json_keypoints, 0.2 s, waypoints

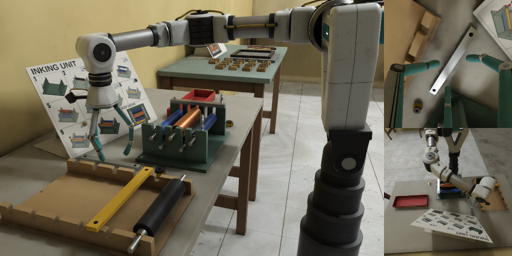R 639 69 40, 0 0 -100, -7 -100 0, 71, tips 0 -27 200, 43 25 200, -43 25 200. Camera 179 836 457, 24 -90 -37, -97 -26 0
{"arm": {"points": [638.6, 69.0, 160.0, 642.3, 114.5, 40.0, 636.1, 23.4, 40.0], "thumb": [0.0, -26.5, 199.8], "index": [43.3, 24.9, 199.8], "middle": [-43.1, 24.6, 199.5]}}

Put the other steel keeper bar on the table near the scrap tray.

{"arm": {"points": [638.0, 69.3, 164.5, 641.4, 114.6, 44.4, 635.2, 23.8, 44.5], "index": [43.7, 25.1, 199.8], "middle": [-42.7, 24.5, 199.5]}}
